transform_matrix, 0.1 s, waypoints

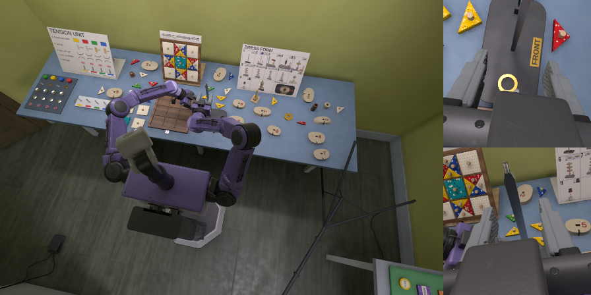R 558 -40 325, 97 2 -26, 2 -100 0, 50. L 606 30 129, 2 -70 -71, -100 -2 -1, 66. Base. Camera -95 -265 1331, 35 8 -93, 20 -98 -1
right matrix: 0.261 0.023 0.965 0.558 0.007 -1.000 0.022 -0.040 0.965 0.001 -0.261 0.325; gripper: 0.050
left matrix: 0.010 -1.000 0.022 0.606 -0.709 -0.023 -0.705 0.030 0.705 -0.009 -0.709 0.129; gripper: 0.066
base: 0.000 0.000 0.000

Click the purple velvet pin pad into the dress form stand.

right matrix: 0.408 0.015 0.913 0.544 0.001 -1.000 0.016 -0.114 0.913 -0.005 -0.408 0.331
left matrix: 0.008 -1.000 0.019 0.585 -0.707 -0.019 -0.707 0.168 0.708 -0.008 -0.707 0.152
base: 0.000 0.000 0.001
